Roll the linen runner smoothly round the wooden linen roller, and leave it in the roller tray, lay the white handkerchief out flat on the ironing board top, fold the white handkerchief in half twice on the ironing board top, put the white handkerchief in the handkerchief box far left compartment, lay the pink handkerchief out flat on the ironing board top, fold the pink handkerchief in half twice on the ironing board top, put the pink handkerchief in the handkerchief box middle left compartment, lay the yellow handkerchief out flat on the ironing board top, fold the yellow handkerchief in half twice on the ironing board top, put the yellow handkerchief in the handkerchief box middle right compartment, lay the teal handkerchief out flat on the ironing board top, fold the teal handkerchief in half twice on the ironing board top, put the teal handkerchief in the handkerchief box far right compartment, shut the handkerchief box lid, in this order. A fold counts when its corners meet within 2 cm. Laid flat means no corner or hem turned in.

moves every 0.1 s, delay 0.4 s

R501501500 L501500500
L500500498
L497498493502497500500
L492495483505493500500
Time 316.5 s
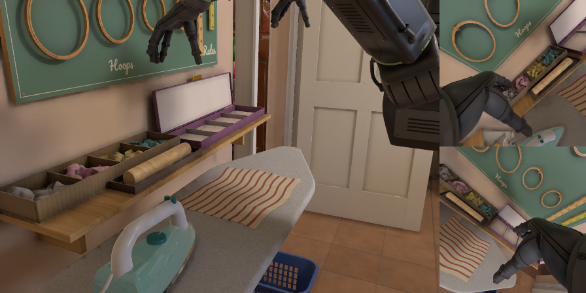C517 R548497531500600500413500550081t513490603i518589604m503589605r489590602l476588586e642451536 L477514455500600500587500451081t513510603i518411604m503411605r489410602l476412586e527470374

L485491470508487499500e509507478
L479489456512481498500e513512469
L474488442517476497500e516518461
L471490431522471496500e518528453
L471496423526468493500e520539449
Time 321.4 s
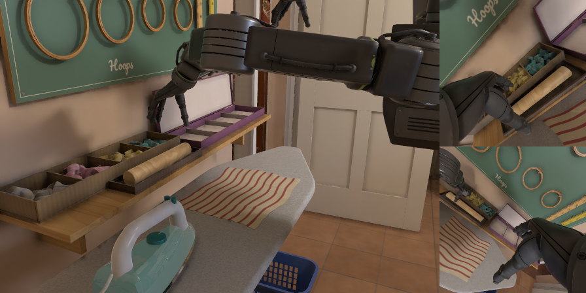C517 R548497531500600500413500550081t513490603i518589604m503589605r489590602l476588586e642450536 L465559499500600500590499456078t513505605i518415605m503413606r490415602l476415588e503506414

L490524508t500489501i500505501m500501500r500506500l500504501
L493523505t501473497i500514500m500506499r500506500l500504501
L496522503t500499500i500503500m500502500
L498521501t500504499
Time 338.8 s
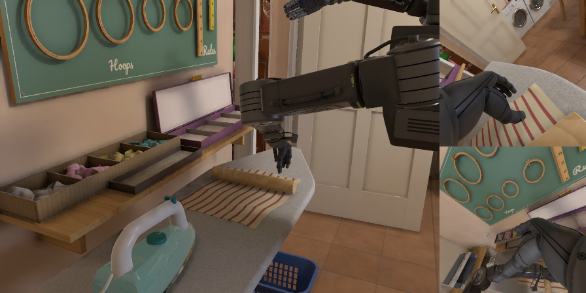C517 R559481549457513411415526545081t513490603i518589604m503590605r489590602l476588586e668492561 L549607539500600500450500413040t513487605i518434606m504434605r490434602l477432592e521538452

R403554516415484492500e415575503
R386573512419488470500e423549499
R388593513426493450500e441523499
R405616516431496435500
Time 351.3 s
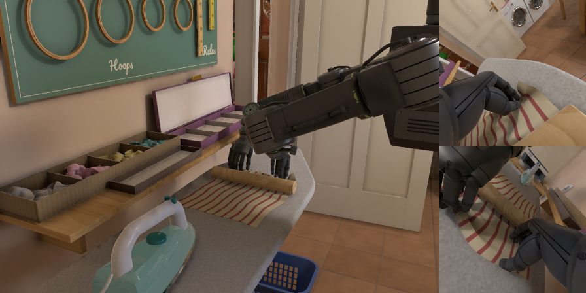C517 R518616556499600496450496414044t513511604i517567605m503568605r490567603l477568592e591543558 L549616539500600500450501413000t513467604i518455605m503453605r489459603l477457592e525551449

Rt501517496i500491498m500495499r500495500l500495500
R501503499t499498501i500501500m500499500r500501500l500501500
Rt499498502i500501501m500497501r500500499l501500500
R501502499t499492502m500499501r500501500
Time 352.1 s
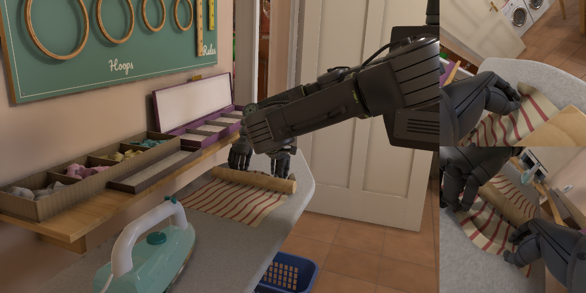C517 R518616556498600496450496413022t514525603i517559605m503561605r490560602l477562592e591543557 L549616539500600500450500413000t513467604i518455605m503453605r489459603l477457592e525551449

Rt505534480i499481492m500490496r500498500l500498500
Rt503523486i499484494m500491498r500497500l500497500
Rt503517491i499486495m500495499r500496500l500496500
R501503500t503512494i501488496m500497500r500496500l500496500
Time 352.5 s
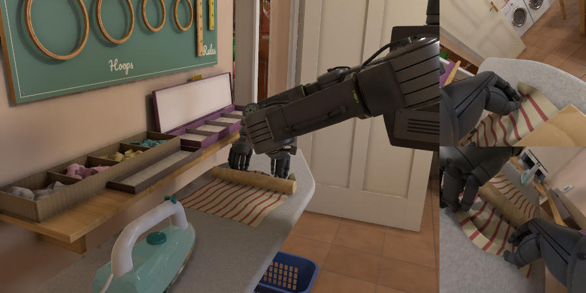C517 R518616556498600496450496413014t514529602i517554604m503557604r490555602l477557592e591543557 L549616539500600500450500413000t513467604i518455605m503453605r489459603l477457592e525551449

Rt502506498i501490498m500498501r500496500l500496500
R501504499t501500501i501493499m500500501r500497500
Rt501500501l500497500
Rt500498502i500495499r500498500
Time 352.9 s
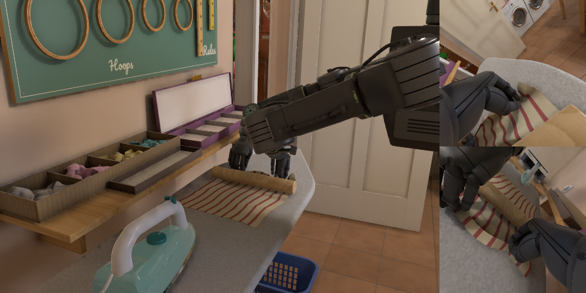C517 R518617556498600496450495413000t513543598i516550604m503550603r490551602l477553592e591544557 L549616539500600500450500413001t513467604i518455605m503453605r489459603l477457592e525551449

Rt501506498i500492498m500498500r500498500l500498500
R502504500t502515492i500487495m501495498
Rt504525483i499481491m501492497l500499500
Rt506530478i499478489m501490496r500499500l500499500
Ri498480489l500499500
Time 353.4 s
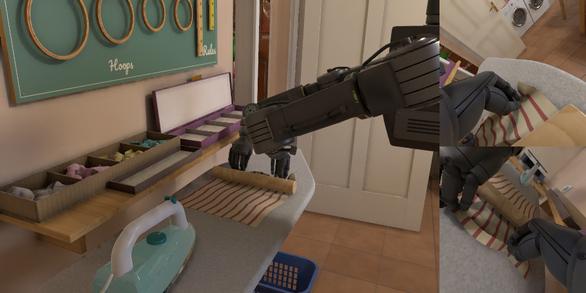C517 R518616556498600495450495414000t513540601i517549605m503549604r490547602l477548592e591544557 L549616539500600500450501413001t513467604i518455605m503453605r489459603l477457592e525551449

Rt506522483r500498500l500498500
R501501500500500500500t500485508i500505503m500502502r500498500l500497500 L501501500
Rt500488508i500503503m500499502r500495500l500494500
Ri500502502r500495500l500494500
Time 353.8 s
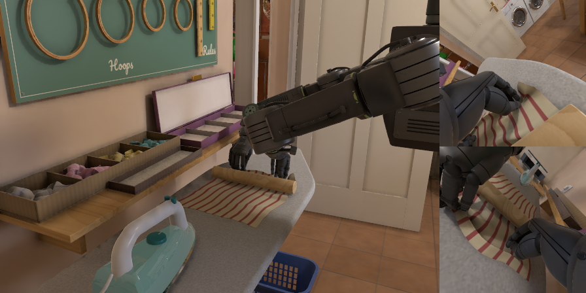C517 R518617556498600495450495413000t513550597i518542602m504546603r490546602l477547592e591544557 L549616539500600500450501413001t513467604i518455605m503453605r489459603l477457592e525551449

R500502499t501492505i500499501m500497501r500495500 L500501499
Rt501494504i500497501m500496501
Ri499496500m500495500
Ri499495499m500495500
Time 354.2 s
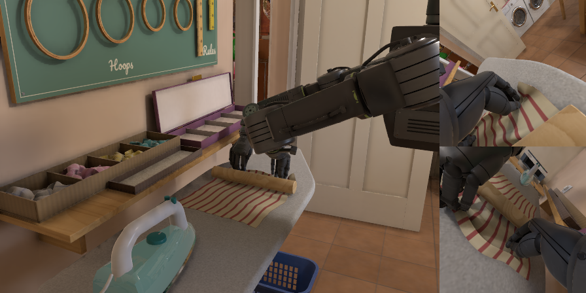C517 R518616556498600495450495413000t512547600i518544604m504546605r489542602l476543592e591544557 L549615539500600500450500413001t513467604i518455605m503453605r489459603l477457592e525551449

Rt501503499m500497498
Rt504520489i498484493m501492496 Lm500501500
Rt507534476i497476487m501488493
Rt509537470i497473484m501486492
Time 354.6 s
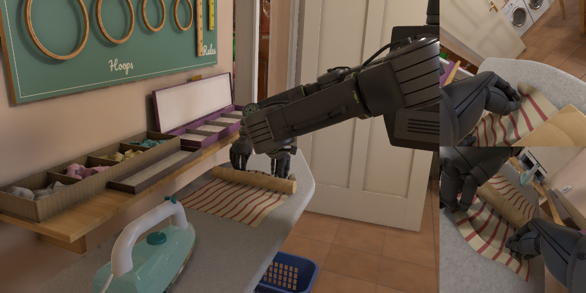C517 R518616556498600495450495413000t512545603i518544606m503543606r489538602l476540592e591543557 L549615539500600500450500413001t513467604i518455605m503453605r489459603l477457592e525551449

Rm501486492 Ll500501500
Rt508534472i497475485
Rt508532473i497479487
Rt509530475
Rm501488493
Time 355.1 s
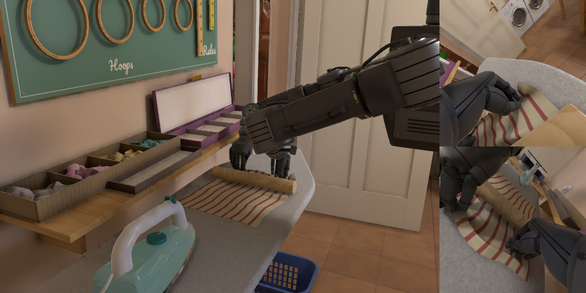C517 R517616556498600495450495413000t512549601i518542605m504543605r490538602l476540592e591544557 L549615539500600500450500413001t513467604i518454605m503453605r489459603l477457592e525551449

hold
Rt508526477m501493496
hold
Rt508525478
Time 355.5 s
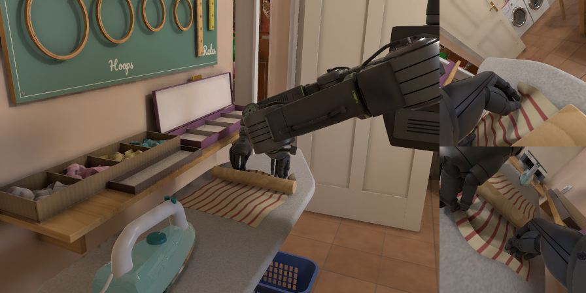C517 R517616556498600495450495413000t512554599i518538604m503541604r490538602l476540592e591544557 L549615539500600500450500413001t513467604i518454605m503453605r489459603l477457592e525551449

Rt508523480
Ri497480488
hold
hold
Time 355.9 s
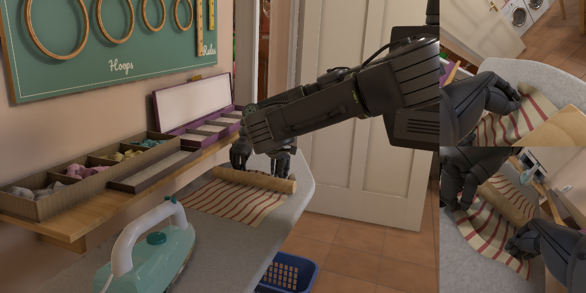C517 R518617556498600495450495414000t511558596i518538604m504534601r490538602l476540592e591544557 L549615539500600500450500413001t513467604i518454605m503453605r489459603l477458592e525551449

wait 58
R502496500t509520482i497482488m501497498
R502492500t506510493i498488493m500499500r500501500l500502500
R502489500t503486505i500503500m499508503r500508500l499509501
R502490501t502477509i501507503m499508504r500505500l500505500
R502494502t502473508i500511502m499512504r500508500l500506500
R503497504t501478508i500507502m499510504r500502500
R504499505t500474508i500512502m499515504r500507500l500506500
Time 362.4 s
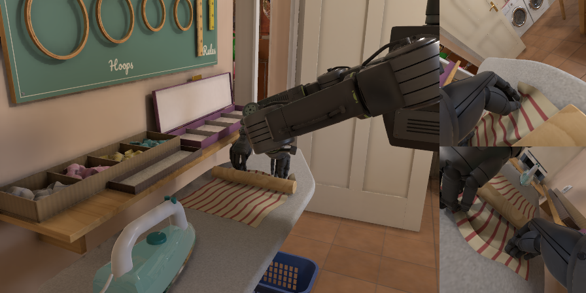C517 R518615556498600495450495414000t510559596i517536602m504534601r490539602l477541592e591543558 L549615539500600500450500413000t513467604i518455605m503454605r490459603l477458592e525551449

R504501505t500469509i501518504m499519505r500511500l500507500
R503503503t500465509i502522504m499520505r500510500l500512500
R501506502i501519504m499519506r500510500l500509500
R500508501t500466510i502521504r500506500l501508499
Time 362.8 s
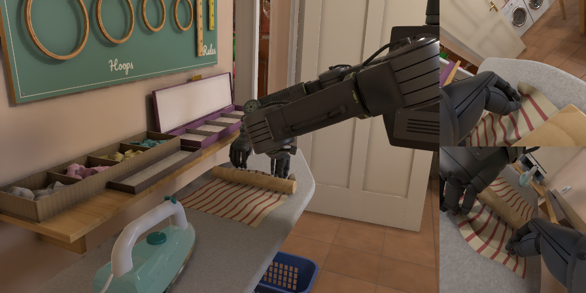C517 R518613557498600495450495414000t512553596i517538602m504536600r489546602l476548592e592542559 L549615539500600500450500413001t513467604i518455605m503454605r490459603l477458592e525551449

R500510500i502522505m499514504
R501508500501500500500i501517504m501510502
R501505499i499505501
Rl500501500
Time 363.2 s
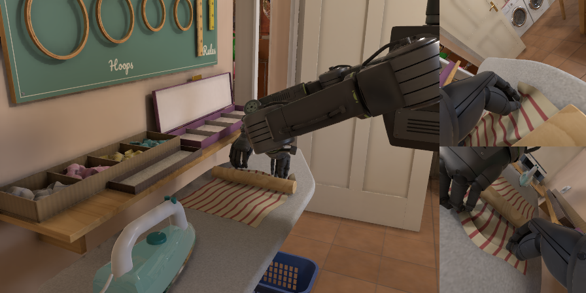C517 R519614559498600495450495413000t511547596i518539600m503547602r489558602l476559592e593542559 L549615539500600500450500413001t513467604i518455605m503454605r490459603l477458592e525551449

Rt500498500
Rt500497501i499500500
hold
hold
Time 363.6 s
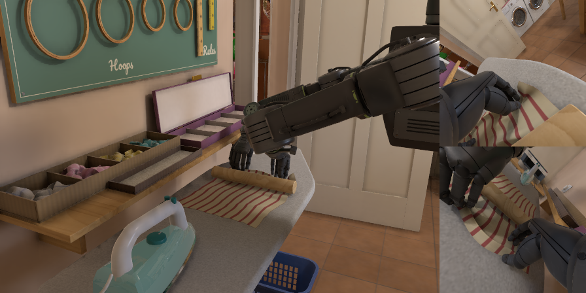C517 R519616559498600496450496413028t512520604i519560605m503560605r489561602l477562591e592544558 L549615539500600500450500413001t513467604i518455605m503454605r490459603l477458592e525551449

R500502499t500496500
R500503499
hold
R501503499t500496501
hold
R501504500t500496501
R501504500
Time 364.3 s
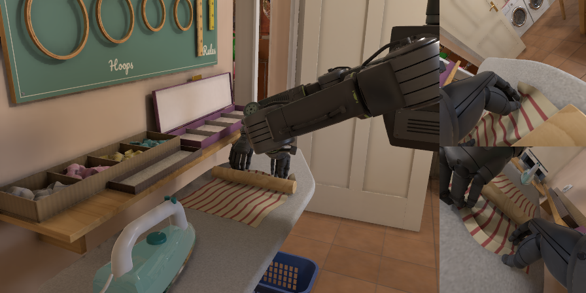C517 R519616559498600496450496413029t513519604i517560605m504560605r489561602l477563591e592544558 L549615539500600500450500413001t513467604i518455605m503454605r490459603l477458592e525551449

hold
hold
R502504500t500503500i500497500m500499500r500495500l500495500
R502504501t500511498i500493499m500496499r500494500l500493500
R503503502t502524493i500487497m500493498
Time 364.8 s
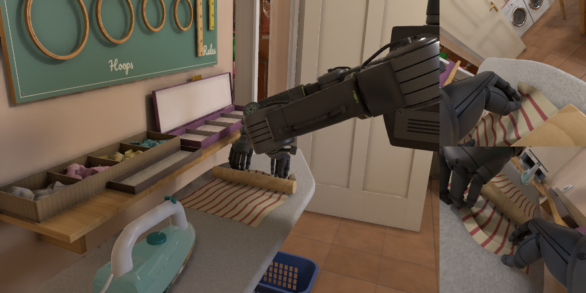C517 R519616559498600496450496413029t513519604i517560605m504560605r489561602l477563591e591544557 L549615539500600500450500413001t513467604i518454605m503454605r490459603l477458592e525551449

Rt504536484i500481493m500489496r500496500l500496500
R502502501t505534481i499481492m500489496r500496500l500497500
R502502502t502518490i499488495m500492498r500495500l500496500
R502502502t502514492r500496500l500496500
R502503502t503512495i501487496m500496500r500497500l500496500
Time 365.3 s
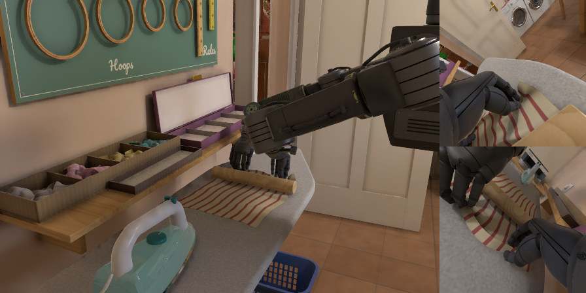C517 R519617559499600496450496413008t514533601i517551604m504555604r489555602l477556592e591544558 L549616539500600500450500413000t513467604i518455605m503454605r490459603l477458592e525551449

R503504502t503514493i500485495m500495499r500497500l500497500
R503504502t503513494i500486496r500497500l500497500
R504504503t503517490i499483493m500493498r500496500l500497500
Rt503516491i500483494
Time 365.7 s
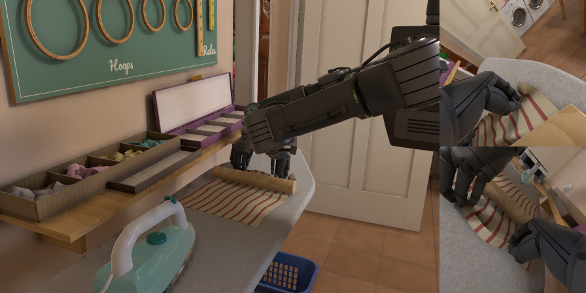C517 R519617560498600496450495413000t513541599i517551604m503550603r489550602l477551592e591544557 L549615539500600500450500413001t513467604i518454605m503454605r490459603l477458592e525551449

R504505504t505523484i499478490m501490496l500498500
R504505504
R504504504t506526481i497478489m501489495r500498500l500498500
R504504504t506526481m500488495
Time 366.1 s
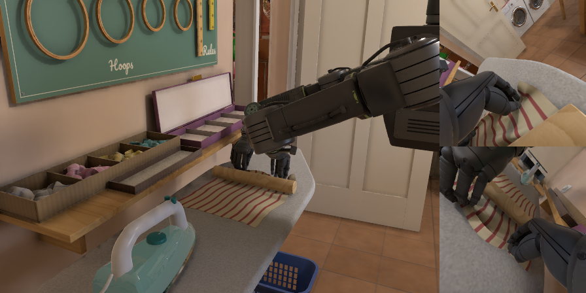C517 R520616560498600496450495413000t513542599i517550605m503549604r489547603l477548592e592544557 L549615538500600500450500413001t513467604i518454605m503454605r490459603l477458592e525551449

Ri497477489r500498499
R503505503t506527480i498477488m500487495r500498499l500499500
Ri498476487r500498499l500499500
Rt507528479m501486494r500498500l500498500
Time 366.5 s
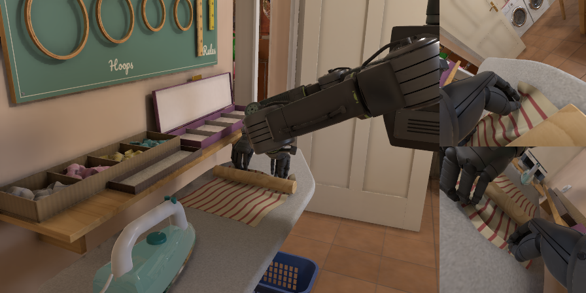C517 R520616561498600496450495413000t513543599i519548605m504549604r489545603l477546592e592544557 L549615538500600500450500413001t513467604i518454605m503454605r489459603l477458592e525551449

R502504501i498475487r500498500
hold
Rr500498500l500499500
Rt508529478m504486494
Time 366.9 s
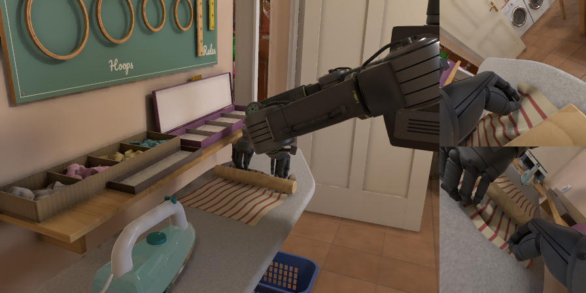C517 R521616562498600496450495413000t512544599i518548605m502549605r489544602l477545592e592544558 L549615538500600500450500413001t513467604i518454605m503454605r489459603l477458592e525551449

Ri498475486
Rl500499500
Rt508530477r501499500
L501501500t501489496i499505498m500502499
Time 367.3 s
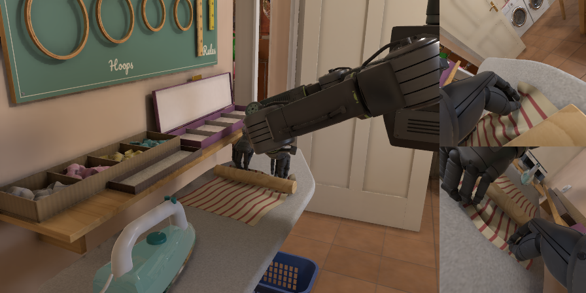C517 R521616562498600496450495413000t511543600i518547605m500547605r489542602l476543592e592544558 L549615539500600500450500413001t513467604i518454605m503454605r489459603l477458592e525551449

Rm504486493 L501500500t503475488i499513494m500507497
R502503500 L501499500t506464476i498520489m501511495e501504498
R502502499501499499500 L501498499t507466474i498522488m501510495e501506497
R501500498 L500497499t507470477i497521488r500501500e501506496
R501499498 L499496498m500510494l500501500
R501501500500500500500 L501501499e500499501
R501501500 Lt507472477i498520488m500511494r500501499
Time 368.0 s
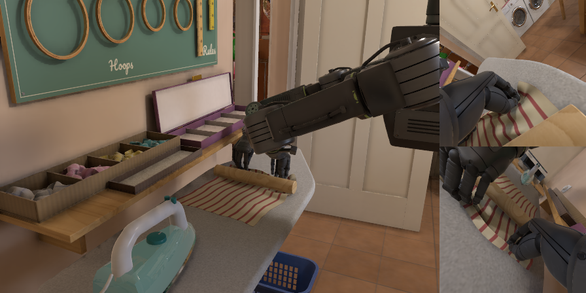C517 R521616562498600496450495413000t511543600i518547605m500547605r490541603l476542592e592544558 L549615539500600500450500413000t512457600i519457604m503457604r489459603l477458592e525551449

L502503500
Lr500501500
Lm499510495
L500500499t506473479i497520489
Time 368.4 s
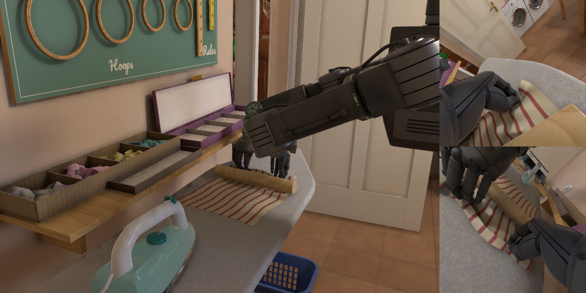C517 R521616562499600496451496413000t511543600i518547605m500547605r490541603l476542592e592544558 L548614538500600500450500413000t512454600i518458604m504457604r489460603l477458592e525553448

L500496499501500500500t503484490i498512494m499505498r500496500l499497500
L500493499502500499500t501503501i499500499m499499500r500492500l498493500
L500492499t500519504i499490501m499491501r500487500l499490500
L499493499502500499500t500515504i499494501m499495501r500493500l500493500
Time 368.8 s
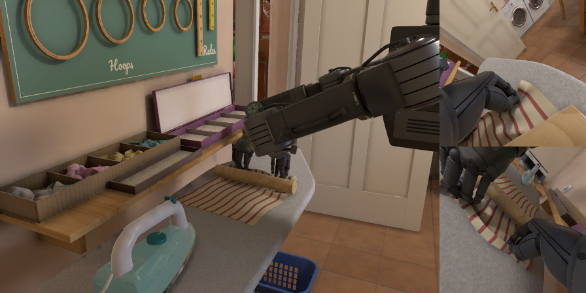C517 R521616562498600496451496413000t511543600i518547605m500547605r490541603l476542592e592544558 L549615539500600500450500413000t513455600i518458604m505457603r489461602l477458592e526552449

Lt501519504i500491501m500490502r500492500l501493500
L498499498t500509502i500496501m500496501r500497500
L498501497t500510501i500491500m500492500r500492500l500493500
L498503497t500512500i499488500m500489500r500490500l500490500
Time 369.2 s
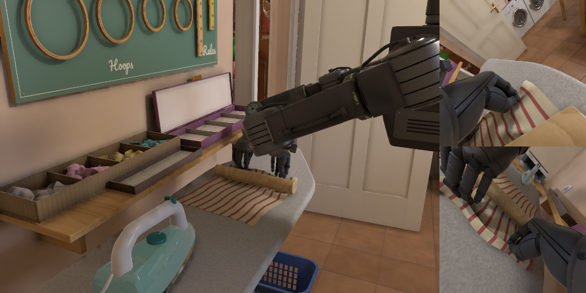C517 R521616562498600496451496413000t511543600i518547605m500547605r490541603l476542592e592544558 L549613539501600502450502413000t512457600i518455604m504456603r489453602l476452592e525552448

L499505497r500490500l500490500
L500507498t500507500l500493500
L500509498i500498500
L500509499m500499500
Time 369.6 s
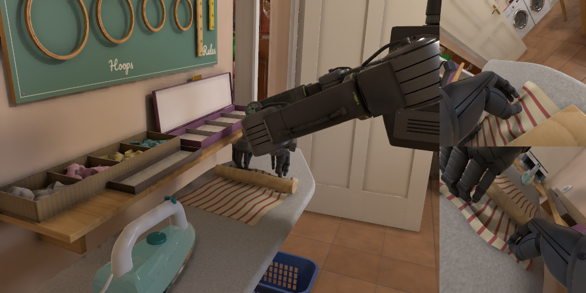C517 R521616562498600496451496413000t511543600i518547605m500547605r490541603l476542592e592544558 L548612538501600503450503413015t513474604i518447605m503447605r489446602l477445592e524552447

L500507499
hold
hold
hold
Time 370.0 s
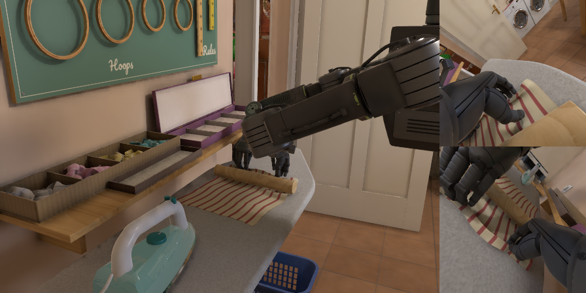C517 R521616562498600496451496413000t511543600i518547605m500547605r490541603l476542592e592544558 L548614538501600503450503413036t512485604i517437605m503437605r489436602l477435592e524553447

hold
hold
hold
L500502499
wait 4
L500503500
hold
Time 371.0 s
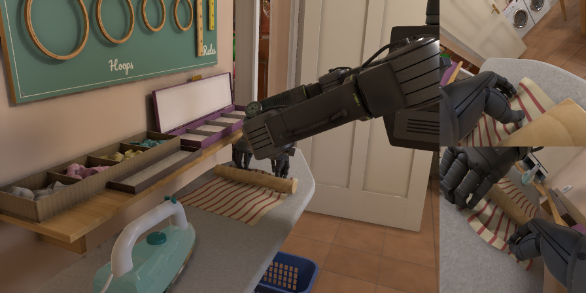C517 R521616562498600496451496413000t511543600i518547605m500547605r490541603l476542592e592544558 L547615538501600502450503413036t513485604i518437605m503436605r489436602l477435592e525553447

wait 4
L500504499t500499500i500501500r500503500l500502500
L500503498t500490498i500505499m500503499r500506500l500506500
L500503497t501481496i500509498m500505499
L499503496t501477494i500511497m500506498
L499503497501500499500t501481495i500509498m500506499r500503500l500503500
L499502496i500507499m500506499r500504500l500503500
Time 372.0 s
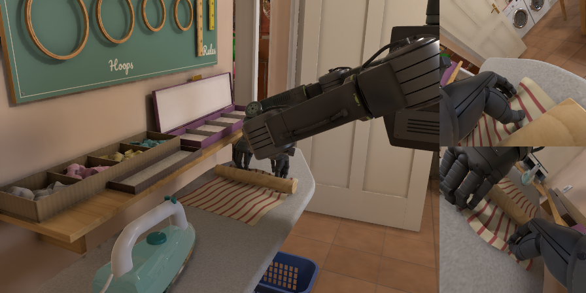C517 R521616562498600496451496413000t511543600i518547605m500547605r490541603l476542592e592544558 L547615538501600502450503413036t513485604i518437605m503436605r489437602l477436592e525553447

L499502496t501495499i500505500m500505500r500505500l500504500
Ri498474486 L499503496t500496499i500505499m500506499r500505500l500504500
L499503496t500496499i500505499r500504500l500504500
L498503496t500496499i500505499m500505500r500504500l500504500
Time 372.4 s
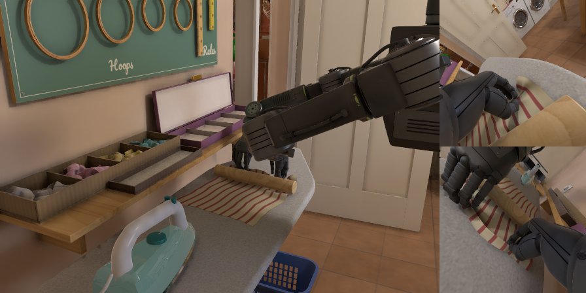C517 R521616562498600496451496413000t511543600i518547605m500547605r490541603l476542592e592544558 L547616537501600503450503413005t514463599i518448603m503442604r489443602l477442592e525554446

Rr500499500 L498503495t500496499
L498504495t500495499i500506499m500504500r500503500l500503500
L498504495t501495498i499507498m500505499r500504499l500503500
L498504495t501494498
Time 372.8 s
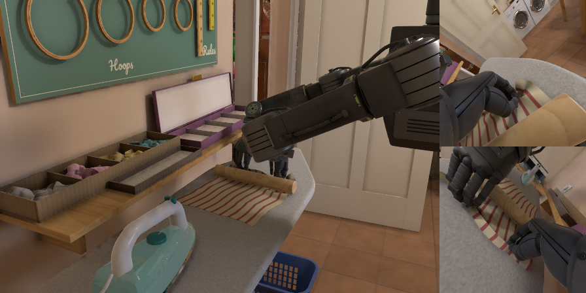C517 R521616562498600496451496413000t511543600i518547606m500547605r490541603l476542592e592544558 L547616536502600503450504413000t514460599i518451603m503447603r489448603l477446592e524554445

L498504494i499508498m500505499r500504499l500503499
L498504494
Rl500499500 L498504494t501493497i500509497m501504499r500503500l500502500
L498504494
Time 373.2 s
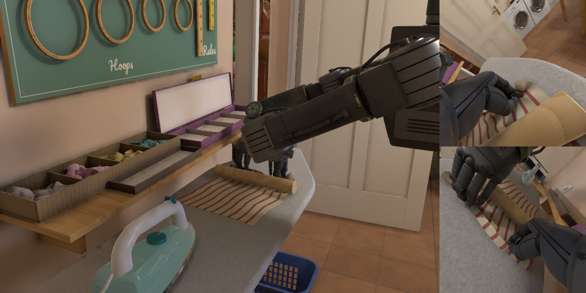C517 R521616562498600496451496413000t511543600i518547606m500547605r490540603l476542592e592544558 L546616536502600504450504413000t514459599i517452604m503450604r489451602l477450592e524554444

L498504495i500510497m500504499l500501500
Ll500501500
L499504496t501493497r501502500l500501500
Lt502492497i500511496m500503499r501503500l500501500
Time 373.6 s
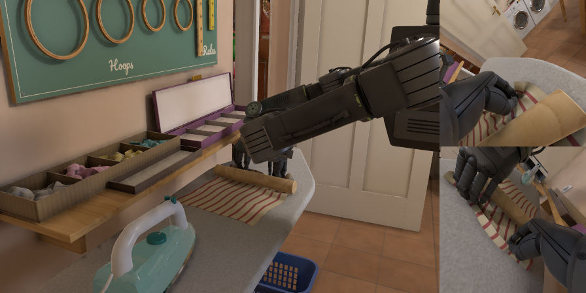C517 R521616562498600496451496413000t511543600i518547606m500547605r490540603l476542592e592544558 L546616535502600504451504413000t513458599i517452604m504453603r489453602l477453592e523554443

hold
Lm501503499r500503499l500502500
Lt502492496i500512496m501503499
hold
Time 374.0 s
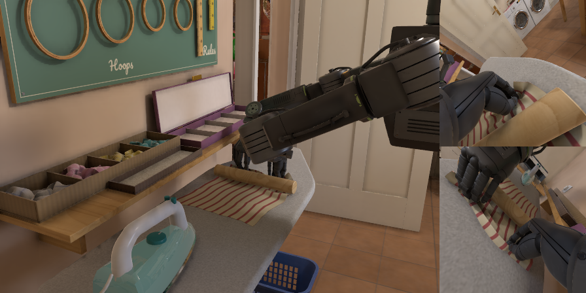C517 R521616562498600496451496413000t511543600i518547606m500547605r490540603l476541592e592544558 L545616534502600504451504413000t513458600i517452605m503454603r489454603l477454592e523554443

Lt501491496m500503499
hold
Lm500504499r500502499
Li499512495r500503500l500501500
R500500499 L500504498t502490495
R500499499 L500503498499500501500
R499498499
R499497499501501500500 L500501498
R499496498 L500500498m500504498
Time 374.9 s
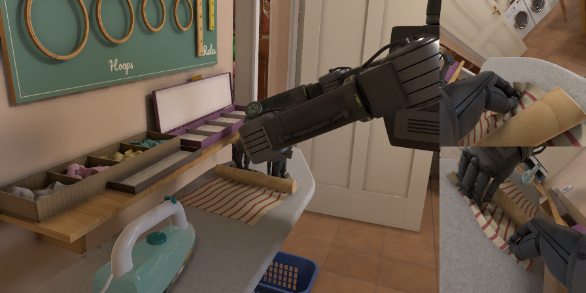C517 R521616562498600496451496413000t511543600i518547606m500547605r490540603l476541592e592544558 L545616534502600504451504413000t513457601i518453605m504455604r489456603l477456592e522554442

R499496497 L500498498499500500500
R498495497 L500496498498500501500
R498494496501500500500 L501495499
R498492495 L501493499i498510496m500503499r500501499l500501500
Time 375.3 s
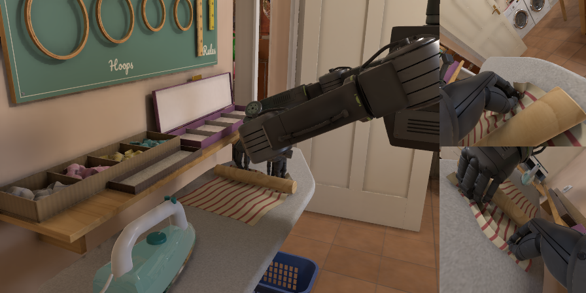C517 R521616561498600496451496413000t511543600i518547606m500547605r490540603l476541592e593544558 L545615534501600503451504413000t513457601i519453605m504455604r489457603l477457592e522554443

R498492493502500499500 L501492498499500501500
R501502500500500500500 L500502499500500500500
Lr500501500
hold
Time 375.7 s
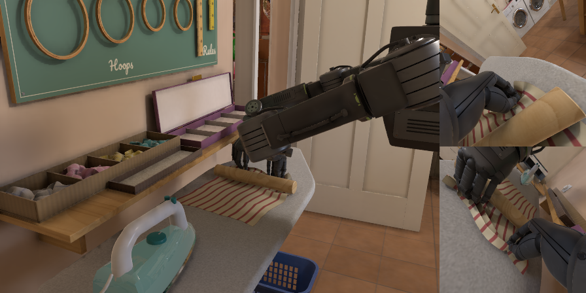C517 R520614561498600497450497413000t511543600i518547606m500546605r490540603l476541592e593542559 L545615534501600502451502413000t513456600i519455604m504457604r489458603l477457592e522553443

Lt503490495
L501501499
hold
Li499510496
